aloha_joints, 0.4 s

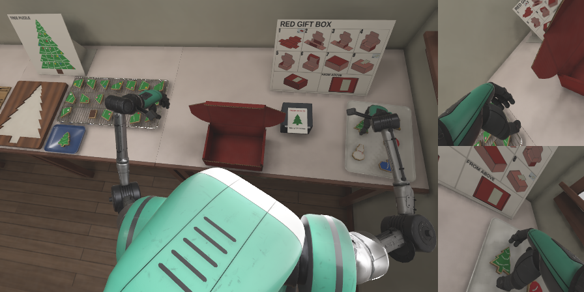R joints 33 58 -22 87 39 -63 33, 573 -471 835, -1 -4 -100, 93 -36 1, 76, tips 15 1 125, 24 92 126, 6 92 125, -10 41 66, -21 40 59. L joints 30 38 10 112 52 -98 -8, 502 338 977, 0 0 -100, -94 35 -1, 36, tips 15 -22 124, 21 -72 126, 4 -72 125, -12 -73 121, -27 -75 109. Torso joints 236. Base. Camera 65 -44 1764, 36 16 -92, 13 -98 -12
[0.521, 0.669, 0.168, 1.951, 0.913, -1.710, -0.144, 0.37, 0.015, -0.022, 0.124, 0.021, -0.072, 0.126, 0.004, -0.072, 0.125, -0.012, -0.073, 0.121, -0.027, -0.075, 0.109, 0.575, 1.014, -0.384, 1.515, 0.687, -1.108, 0.582, 0.79, 0.015, 0.001, 0.125, 0.024, 0.092, 0.126, 0.006, 0.092, 0.125, -0.010, 0.041, 0.066, -0.021, 0.040, 0.059, 0.236, 0.000, 0.000, 0.000]

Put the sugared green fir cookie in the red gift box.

[0.521, 0.669, 0.168, 1.951, 0.913, -1.710, -0.145, 0.38, 0.015, -0.021, 0.124, 0.021, -0.072, 0.126, 0.004, -0.072, 0.125, -0.012, -0.072, 0.121, -0.028, -0.074, 0.109, 0.565, 1.006, -0.389, 1.504, 0.677, -1.089, 0.585, 0.79, 0.015, 0.001, 0.124, 0.024, 0.093, 0.125, 0.006, 0.092, 0.125, -0.010, 0.041, 0.066, -0.021, 0.040, 0.059, 0.236, 0.000, 0.000, 0.000]
